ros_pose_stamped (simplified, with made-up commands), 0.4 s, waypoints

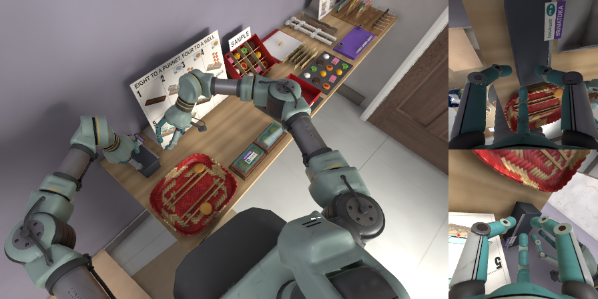R 599 -82 118, -4 57 -82, -6 82 58, 29, tips 0 -23 147, 19 11 147, -19 11 147. L 626 44 98, 8 -23 -97, 57 -79 23, 46, tips 0 31 147, 26 -15 147, -26 -15 147. Base. Camera 109 100 873, 38 -37 -85, -63 -77 5
right_pose: {position: {x: 0.5992, y: -0.0825, z: 0.1177}, orientation: {x: 0.033, y: -0.953, z: -0.301, w: 0.011}}
right_gripper: {position: 0.0292}
right_thumb: {thumb_x: 0.0000, thumb_y: -0.0230, thumb_z: 0.1470}
right_index: {index_x: 0.0193, index_y: 0.0114, index_z: 0.1470}
right_middle: {middle_x: -0.0191, middle_y: 0.0115, middle_z: 0.1471}
left_pose: {position: {x: 0.6258, y: 0.0442, z: 0.0984}, orientation: {x: 0.946, y: 0.300, z: 0.002, w: 0.123}}
left_gripper: {position: 0.0455}
left_thumb: {thumb_x: 0.0000, thumb_y: 0.0313, thumb_z: 0.1467}
left_index: {index_x: 0.0264, index_y: -0.0152, index_z: 0.1466}
left_middle: {middle_x: -0.0265, middle_y: -0.0152, middle_z: 0.1466}
base: {forward: 0.0000, left: 0.0000, turn_left: 0.000}

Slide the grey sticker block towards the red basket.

right_pose: {position: {x: 0.5992, y: -0.0828, z: 0.1176}, orientation: {x: 0.033, y: -0.953, z: -0.301, w: 0.011}}
right_gripper: {position: 0.0293}
right_thumb: {thumb_x: 0.0000, thumb_y: -0.0225, thumb_z: 0.1470}
right_index: {index_x: 0.0187, index_y: 0.0109, index_z: 0.1469}
right_middle: {middle_x: -0.0186, middle_y: 0.0110, middle_z: 0.1470}
left_pose: {position: {x: 0.6379, y: 0.0398, z: 0.0966}, orientation: {x: 0.987, y: 0.158, z: 0.002, w: 0.036}}
left_gripper: {position: 0.0637}
left_thumb: {thumb_x: 0.0000, thumb_y: 0.0381, thumb_z: 0.1467}
left_index: {index_x: 0.0326, index_y: -0.0194, index_z: 0.1466}
left_middle: {middle_x: -0.0327, middle_y: -0.0191, middle_z: 0.1467}
